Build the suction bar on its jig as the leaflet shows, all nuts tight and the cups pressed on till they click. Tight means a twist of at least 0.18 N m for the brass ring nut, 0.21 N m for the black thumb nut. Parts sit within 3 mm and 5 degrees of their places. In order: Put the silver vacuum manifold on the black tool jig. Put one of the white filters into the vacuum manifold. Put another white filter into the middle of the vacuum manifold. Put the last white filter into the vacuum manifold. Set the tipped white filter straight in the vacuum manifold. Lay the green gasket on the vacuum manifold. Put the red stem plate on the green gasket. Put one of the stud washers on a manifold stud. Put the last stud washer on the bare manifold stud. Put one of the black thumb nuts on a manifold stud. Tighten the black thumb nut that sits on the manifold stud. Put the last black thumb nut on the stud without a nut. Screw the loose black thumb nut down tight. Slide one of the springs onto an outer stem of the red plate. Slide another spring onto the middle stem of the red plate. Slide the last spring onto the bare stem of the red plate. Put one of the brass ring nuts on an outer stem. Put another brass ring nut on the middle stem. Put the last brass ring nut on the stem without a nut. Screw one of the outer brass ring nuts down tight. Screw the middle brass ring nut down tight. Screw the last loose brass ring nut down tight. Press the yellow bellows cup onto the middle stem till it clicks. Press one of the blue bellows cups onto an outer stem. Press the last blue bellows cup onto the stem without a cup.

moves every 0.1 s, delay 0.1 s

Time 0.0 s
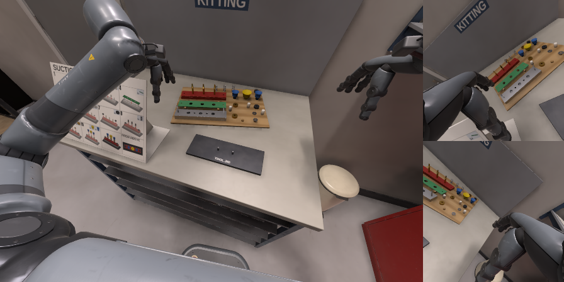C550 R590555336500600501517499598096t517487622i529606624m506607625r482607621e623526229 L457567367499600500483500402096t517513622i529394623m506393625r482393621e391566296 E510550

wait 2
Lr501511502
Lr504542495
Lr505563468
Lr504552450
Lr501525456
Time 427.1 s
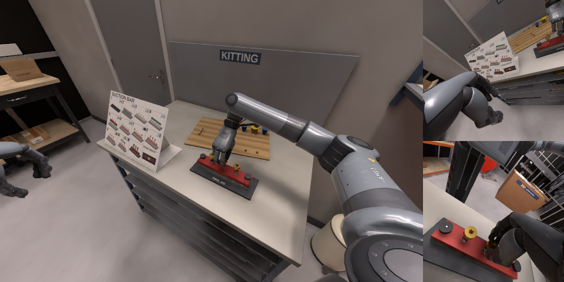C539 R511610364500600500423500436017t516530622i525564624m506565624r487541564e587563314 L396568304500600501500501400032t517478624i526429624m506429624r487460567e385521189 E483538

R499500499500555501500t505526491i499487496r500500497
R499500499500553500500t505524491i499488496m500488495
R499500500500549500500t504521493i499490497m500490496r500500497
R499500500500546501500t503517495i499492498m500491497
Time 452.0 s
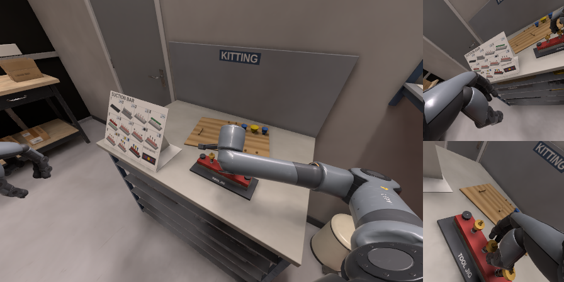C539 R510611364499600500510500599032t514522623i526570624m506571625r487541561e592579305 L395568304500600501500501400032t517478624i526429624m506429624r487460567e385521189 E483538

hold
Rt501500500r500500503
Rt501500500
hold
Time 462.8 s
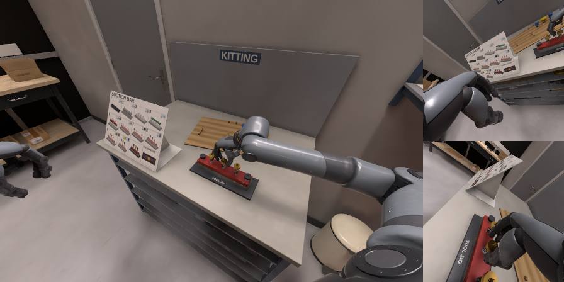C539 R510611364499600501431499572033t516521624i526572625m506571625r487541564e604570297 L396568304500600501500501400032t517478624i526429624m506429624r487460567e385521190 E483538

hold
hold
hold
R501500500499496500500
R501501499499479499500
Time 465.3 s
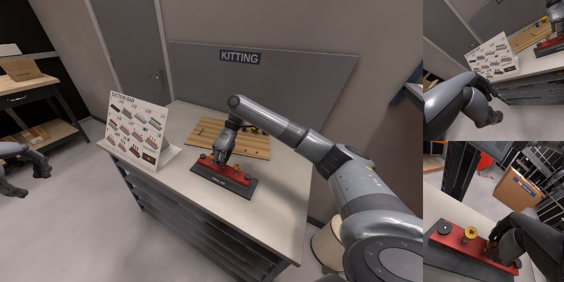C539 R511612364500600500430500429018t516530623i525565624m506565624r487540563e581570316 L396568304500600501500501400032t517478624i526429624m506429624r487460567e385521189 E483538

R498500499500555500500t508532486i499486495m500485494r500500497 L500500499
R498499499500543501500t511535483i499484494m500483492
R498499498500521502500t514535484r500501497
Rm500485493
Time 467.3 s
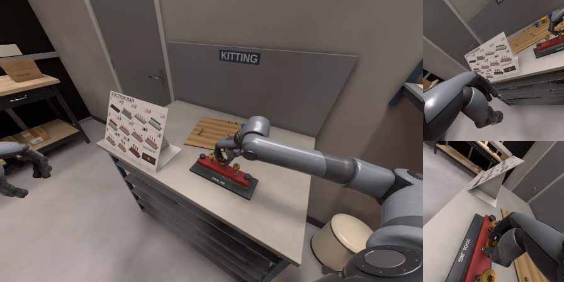C539 R510612364499600500429499570017t519531623i525565623m506563623r486543556e603571297 L395568304500600501500501400032t517478624i526429624m506429624r487460567e385521189 E483538

R498499500501505500500
R497499500500524499500
R497499501500540499500
R498499502500531500500
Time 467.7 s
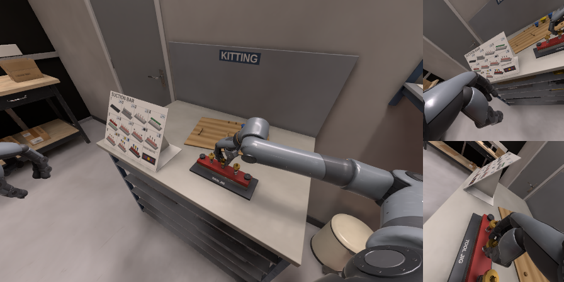C539 R510611363499600500440499580017t518530623i525565624m506564623r486543556e602572297 L395568304500600501500501400032t517478624i526429624m506429624r487460567e384521189 E483538

Rt501531485i499486495m500483493 L500500501
R504500501500503499500t494518491i499488496m500481492
R505499498t494514494m500484493 L504498500
Rt494511495i499486496m500486494
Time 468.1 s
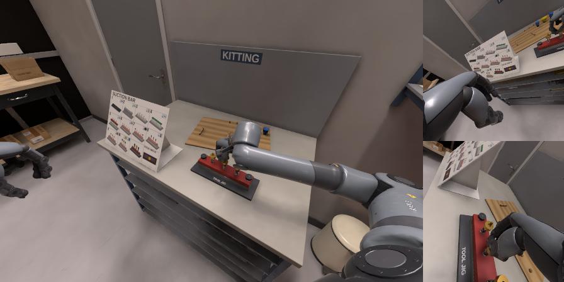C539 R509611364498600500464499593000t528552615i525560622m506560623r486543556e600576298 L396568304500600500500500400032t517478624i526429624m506429624r487460567e385521189 E483538

Rt496509496i499487496m500487494
R506500498t495501500i499492498m500492496r500499503
Rt493484505i500503500m500503499r500499505
Rt491472507i501510501m500510501r500498508
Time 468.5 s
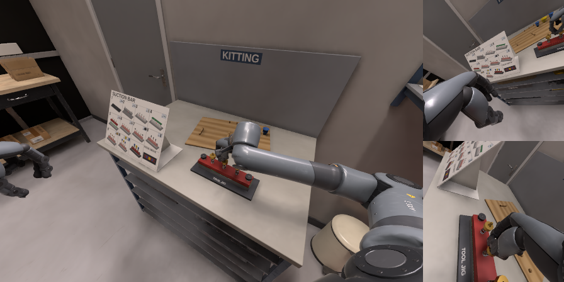C539 R509611364498600501464499593000t527552616i525560624m506560623r486543556e600576299 L396568304500600501500501400032t517478624i526429624m506429624r487460567e385521189 E483538

Rt491468508m500511501
Rt489465507i501507501m500510502r500499505
R507505499t488467504m500504500r500499503 L502499499
Rt492486500
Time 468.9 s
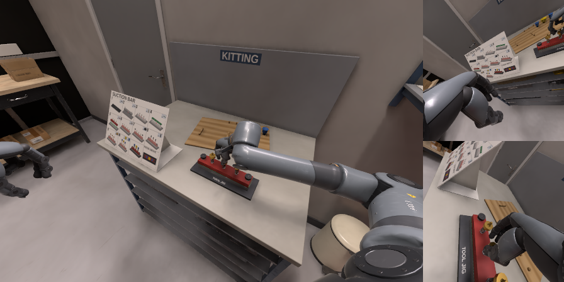C539 R510611364499600501464499593027t521526623i526570625m506571624r487541564e600576300 L396568304500600501500501400032t517478624i526429624m506429624r487460567e385521190 E483538

R499501501t498503500m500499500
R497499500t501509500 L497501499
R498499500t502509500 L498500498
hold
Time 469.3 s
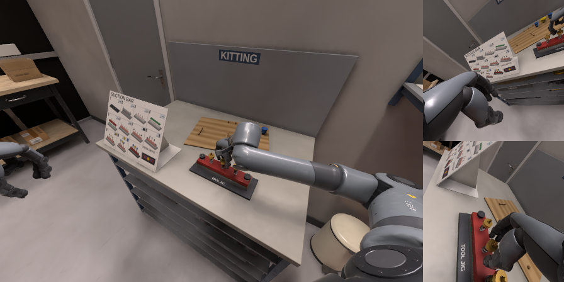C539 R510611364499600500464499593037t515518624i526571625m506572625r487540566e600576299 L395568304500600501500501400032t517478624i526429624m506429624r487460567e385521189 E483538

hold
L501500501
R500500500
L500500500
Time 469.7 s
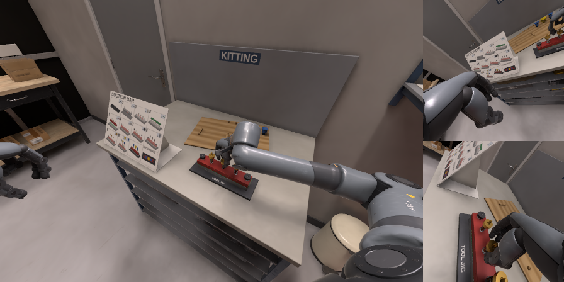C539 R509611364499600500464499593032t516522624i526571625m506571625r487540566e599577299 L395568303500600501500501400032t517478624i526429624m506429624r487460567e385521189 E483538

hold
R502500500 L501500501
L501500501
R501492500
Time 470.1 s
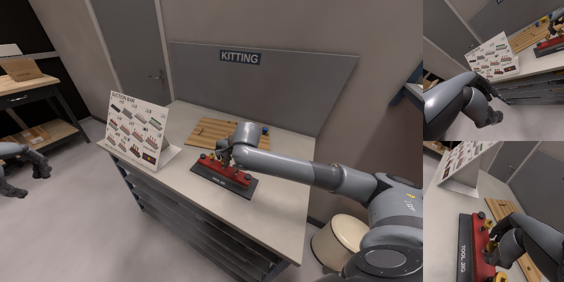C539 R510611364499600500464499593032t516522624i526571625m506571625r487540566e600576299 L395568304500600501500501400032t517478624i526429624m506429624r487460567e385521190 E483538

R500477499
R500472499500497500500t501499500i500502500m500501500
R502481498500492500500
R505491497500487500500
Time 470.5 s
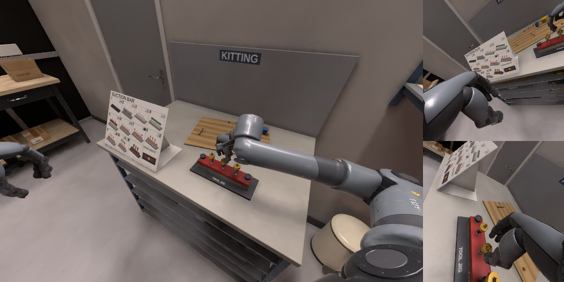C539 R510604364499600501462499593033t516522624i526571625m506571625r487540566e600573300 L396568304500600501500501400032t517478624i526429624m506429624r487460567e385521190 E483538

R507494496499483500500
R507494496500482500500
R507495496500482500500
R507496495500481500500
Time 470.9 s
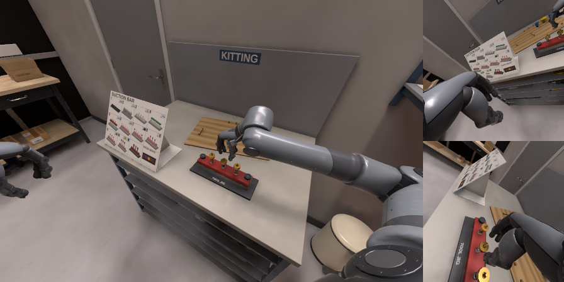C539 R513600362499600500442499581034t517521624i526573625m506572625r487540566e604568297 L395568304500600501500501400032t517478624i526429624m506429624r487460567e385521190 E483538

R508497495500482500500
R508498495500482501500
R508499495499482500500
R508500495499481500500
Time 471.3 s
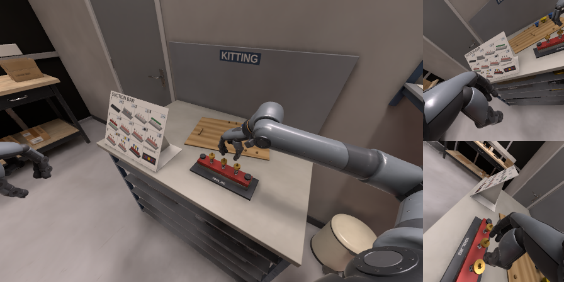C539 R516599360499600501422499562035t517521624i526573625m506572625r487540566e608564293 L396568304500600501500501400032t517478624i526429624m506429624r487460567e385521190 E483538

R508501496500482500500
R508502496500482500500
R508502495500481500500
R507503495500481500500
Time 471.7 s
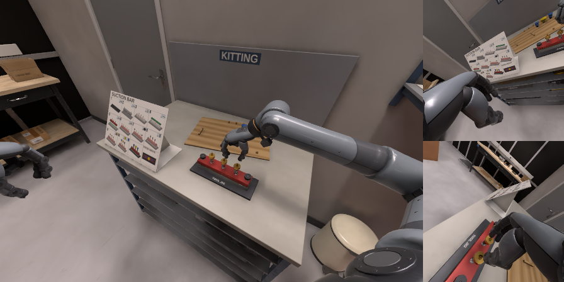C539 R519599358499600501408499538035t517521624i526573625m506572625r487540566e609563292 L396568304500600501500501400032t517478624i526429624m506429624r487460567e385521190 E483538

R507505496500482500500
R506505497500483500500
R505506496499485500500
R504505497499490499500
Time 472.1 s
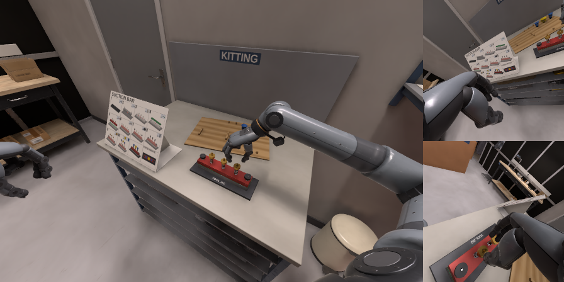C539 R522601356499600501401499511035t517521624i526573625m506572625r487540566e608565292 L396568304500600501500501400032t517478624i526429624m506429624r487460567e385521190 E483538

R502502499500496499500
R500500500500499500500
hold
R500500500500500500500
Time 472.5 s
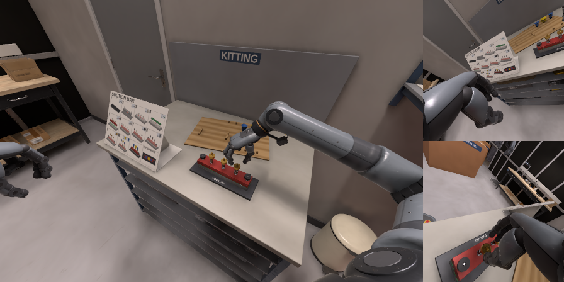C539 R523603355499600500400499502035t517521624i526573625m506572625r487540566e608566293 L396568304500600501500501400032t517478624i526429624m506429624r487460567e385521190 E483538

R500500500
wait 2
R500506500
R500512500
R500517500
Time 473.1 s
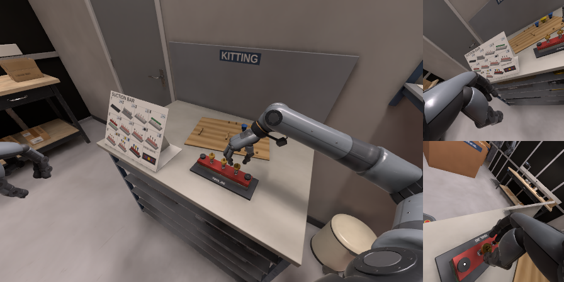C539 R523604355499600500400499502035t517521624i526573625m506572625r487540566e608567293 L396568304500600501500501400032t517478624i526429624m506429624r487460567e385521190 E483538

R500518500t500501500i500499500m500499500
R500512499500498500500i500498500
R500505500501493500500
R500500501501477500500
